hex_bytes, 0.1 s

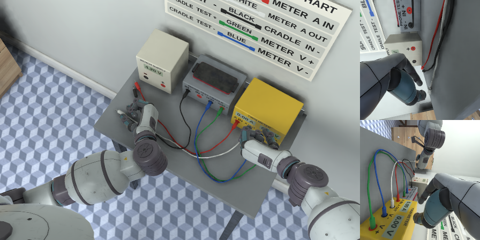R 233 1136 481, 12 50 86, -98 -5 17, 16, tips 21 33 153, 23 83 155, 8 55 93. L -171 1250 598, -72 50 48, -51 9 -85, 5, tips 22 -40 153, 24 -76 155, 9 -54 92. Base. Camera 1290, 0 91 42, 100 0 0

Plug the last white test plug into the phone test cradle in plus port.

800800800800800800DD1800800800800800800800800800802800820800800800F4B800800800800800800800800800800800800
